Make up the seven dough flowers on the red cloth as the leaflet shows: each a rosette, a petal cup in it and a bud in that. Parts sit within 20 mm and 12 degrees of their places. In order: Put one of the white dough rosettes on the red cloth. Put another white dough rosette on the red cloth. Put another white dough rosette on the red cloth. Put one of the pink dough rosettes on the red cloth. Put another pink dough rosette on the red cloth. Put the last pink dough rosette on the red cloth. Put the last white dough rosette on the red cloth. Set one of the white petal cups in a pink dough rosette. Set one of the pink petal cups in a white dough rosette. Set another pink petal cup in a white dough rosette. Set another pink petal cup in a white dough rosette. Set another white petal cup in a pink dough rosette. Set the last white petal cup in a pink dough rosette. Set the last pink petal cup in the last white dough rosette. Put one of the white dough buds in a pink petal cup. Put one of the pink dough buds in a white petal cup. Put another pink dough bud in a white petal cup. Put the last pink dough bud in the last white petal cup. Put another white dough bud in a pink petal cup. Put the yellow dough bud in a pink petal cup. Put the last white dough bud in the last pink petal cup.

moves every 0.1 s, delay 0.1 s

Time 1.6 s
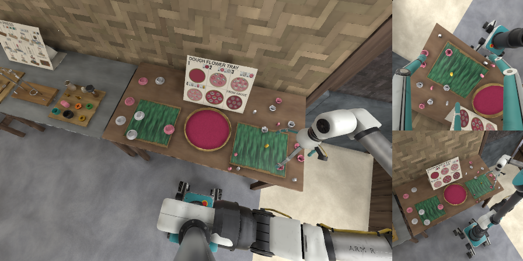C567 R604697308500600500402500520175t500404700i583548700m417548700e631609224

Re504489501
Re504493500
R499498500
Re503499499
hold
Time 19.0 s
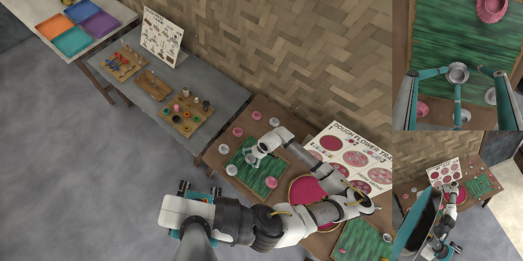C567 R582763316500600500415500447054t500466700i529516699m471517699e640676251

hold
Rt500505500i496498500m504498500
hold
Rt500505500i496498500m504498500
Rt500505500i496498500m504498500
Rt500505500i496498500m504498500
Rt500505500i496498500m504498500
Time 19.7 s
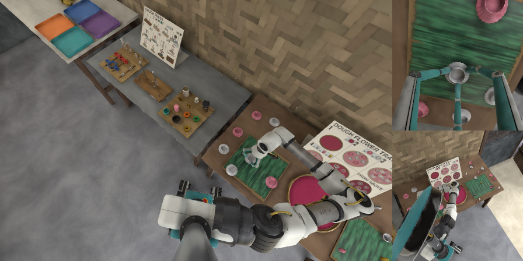C567 R582763316500600500415500447043t500472699i524514699m476515699e640676251

Rt500501500i499499500m501499500
Rt500505498i493496498m506496498
Rt500509497i488493496m512492496
Rt500511497i485492496m514491496
R499494499i486492496
R499484499m514492496
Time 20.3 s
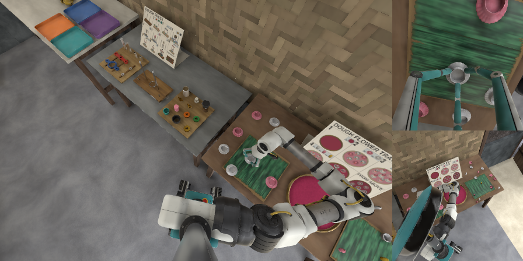C567 R582763316500600500415500447038t500476699i522513699m477513699e640676251

R499474500m514493496
R499467500
R498471500
R498481499
hold
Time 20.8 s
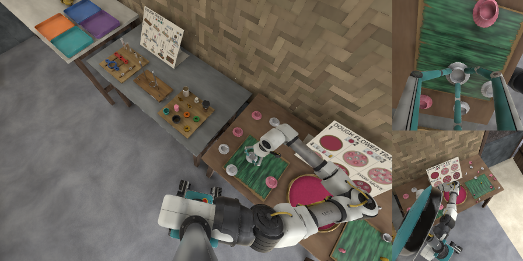C567 R582754316500600500415500447038t500476699i522513699m477513699e641673250

hold
hold
R508493498
R519488496
R536488492
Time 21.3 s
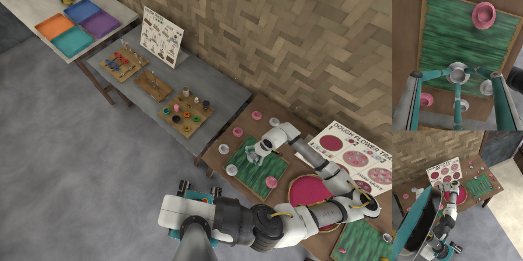C567 R583751316500600500415500447038t500476699i522513699m477513699e641672250

R548492488
R558496483
R562497477
R561498469500500500500
R558498461
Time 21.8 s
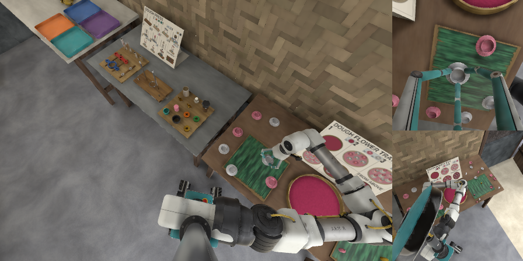C567 R606749309500600500415500447038t500476699i522513699m477513699e643663233

R554498455
R552498452e489464444
R550498451m515493496e486467448
R550498451e484470453
R550498450e482471456
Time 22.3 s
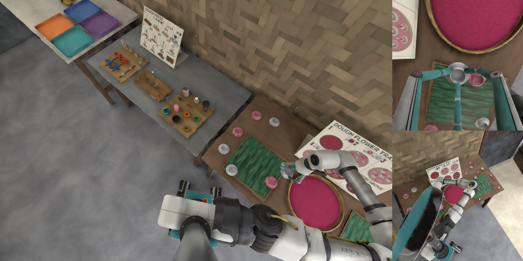C567 R629749290500600500415500447038t500476699i522513699m477514699e640647209

R550499450
R550499450
R550498451
R550498450
R550498450e487492478
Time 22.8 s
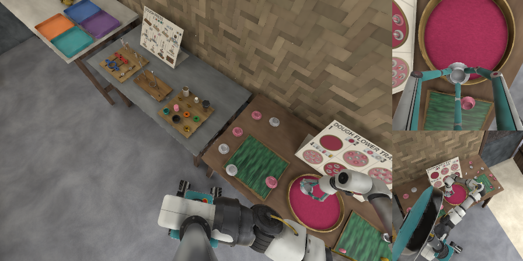C567 R651748269500600500415499447038t500476699i522512699m478514699e632635193

R550499450e489496481
R549499451t500509498i486494496e491501484
R548502452e494503489
R545505455e497507492
R536514464
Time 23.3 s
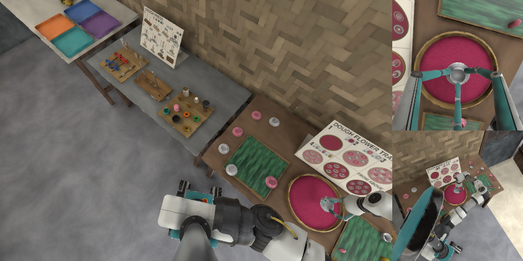C567 R673749249499600500415499447038t500476699i522513699m478514699e627633185

R526521474
R514526485
R505525494
R500522498
R498518500
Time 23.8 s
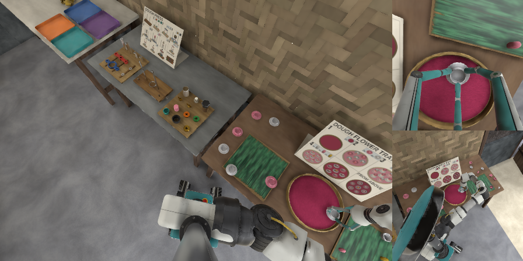C567 R682759240499600500415500447038t500476699i522513699m478514699e628637185

R498513500
R499509500
hold
R499501501
hold
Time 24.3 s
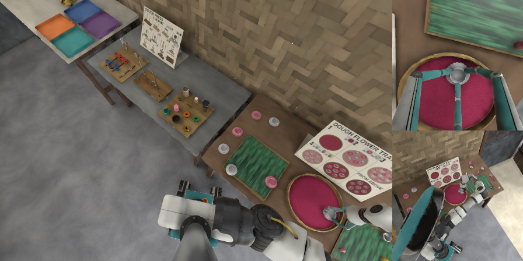C567 R682764240500600500415500447038t500476699i522513699m478514699e630639187

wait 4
R498498501
Ri485494496
hold
hold
Rt500506499i489495497m511495497
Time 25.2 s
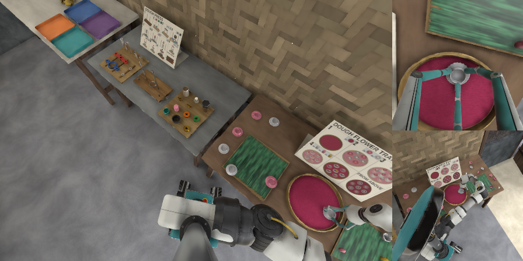C567 R682764240500600500415500447038t500476699i522513699m477514699e630639188

R499498500t500502499i496498499m504498499
Rt500499500i501500500m499500500
R499497500t500499500i501501500m499501500
R499490500t500498500i502501500m499501500
R498482501t500498500i502501500m498501500
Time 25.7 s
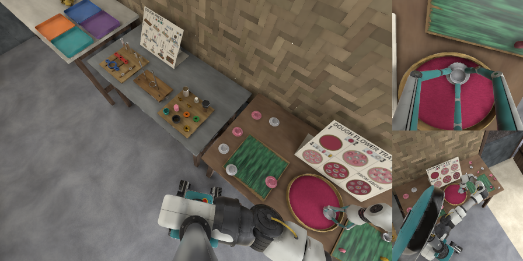C567 R682764240500600500415500447041t500475699i523514699m475515699e630639188

R495470506t500494500i505503500m496503500e495496493
R490463513t500490500i508504500m492504500
R482464527m494503500
R474471540t500494500
R468483550
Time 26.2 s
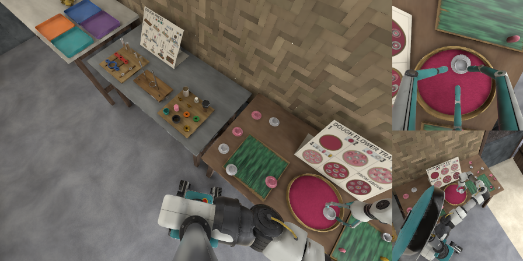C567 R678752246500600500415500447060t500464699i531518699m468519699e627635185

R465492555
R464497556
R464498556e517517527
R464499557
R464499557
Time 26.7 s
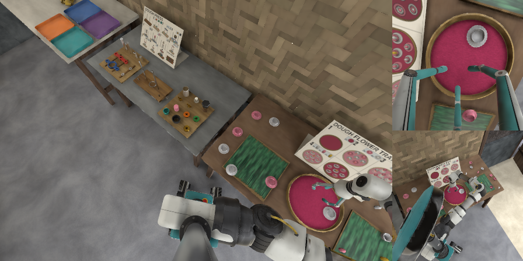C567 R664749269500600500415500447061t500463699i532518699m468519699e632636193

R464499557
R464499556
R464499556
R464499556
R465498556
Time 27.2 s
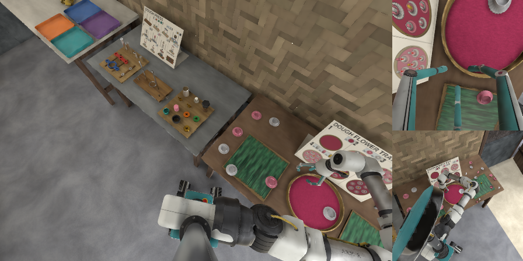C567 R649749293500600500415500447061t500463699i532518699m468519699e639646208

R466498557
R469498558
R472499560
R476499562
R479499562e496527561
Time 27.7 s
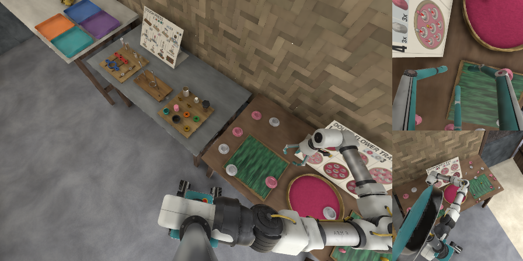C567 R636749319500600500415499447061t500463699i532518699m468519699e643660229

R483498564e493521560
R487498564
R491498565
R495499565
R498499565
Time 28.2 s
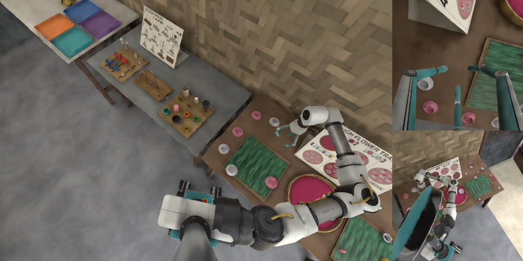C567 R630749346499600499415499447061t500463699i532518699m468519699e640669255

R499499565
R500500563
R500501559
R500507547
R499512534
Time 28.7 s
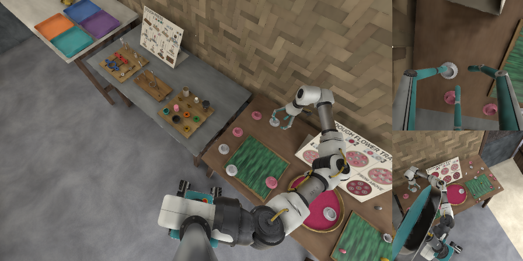C567 R631749373499600499415498447061t500463699i532518699m468519699e628673282

R500516519
R500515508
R500510501
hold
hold
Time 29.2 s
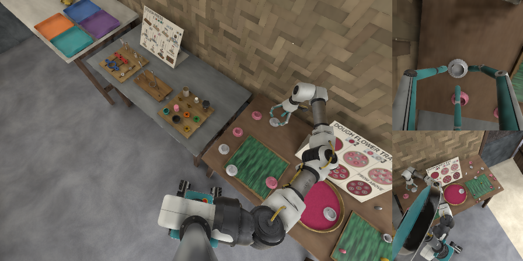C567 R631756380500600499415499447061t500463699i532518699m468519699e621675291

hold
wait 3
R499498498
hold
hold
hold
